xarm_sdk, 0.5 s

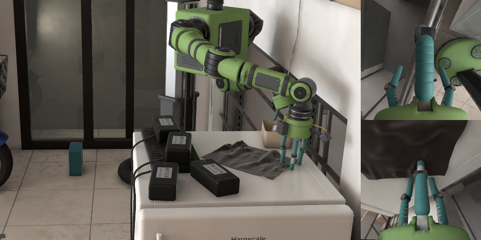R 593 -330 864, -7 0 -100, -54 84 4, 44. L 316 213 777, 48 0 -88, 0 -100 0, 102. Camera 1345 -1821 1513, -59 75 -31, 78 63 3
right.set_servo_cartesian([593.3, -329.8, 863.5, 177.9, -3.5, -147.3])
right.set_gripper_position(369)
left.set_servo_cartesian([316.4, 213.3, 776.7, -180.0, -28.6, 0.0])
left.set_gripper_position(850)

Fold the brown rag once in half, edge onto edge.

right.set_servo_cartesian([592.3, -330.0, 858.3, 178.0, -3.7, -147.3])
right.set_gripper_position(293)
left.set_servo_cartesian([316.5, 213.5, 776.5, -180.0, -28.6, 0.0])
